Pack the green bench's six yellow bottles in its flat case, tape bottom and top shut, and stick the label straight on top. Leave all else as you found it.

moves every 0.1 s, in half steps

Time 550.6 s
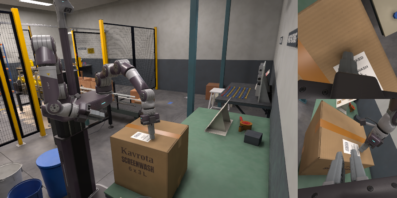C517 R438588461580542543557425467016e384497452 L501622460508597478406500465000e459530520

R502498503
hold
hold
R501498502
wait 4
L494504506
L484504512
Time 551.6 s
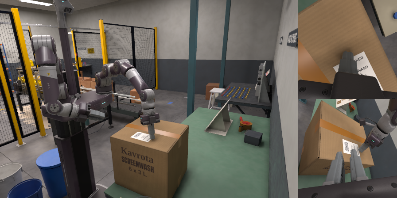C517 R438588461580542543558425467016e385497452 L501622460509597477406500465000e459530520

L471504518
L461506524
L457506526
L457506526
L457506526
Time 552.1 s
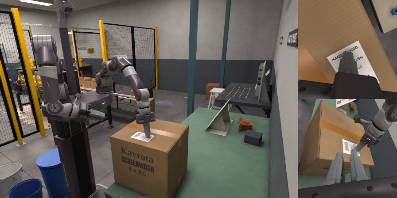C517 R438588461580542543558425467016e384497452 L494622464510597476406501465000e455523522

L459506525
L463506523
L463506523
L461506524
L461506524
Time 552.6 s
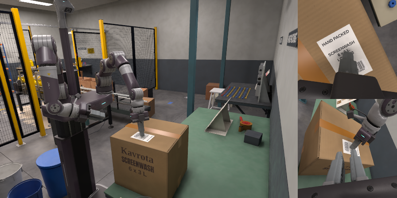C517 R439588461580542543558425467016e384497452 L486622469510597476406501465000e451517524

L460506523
L461506524
L466506521
L477506516
hold
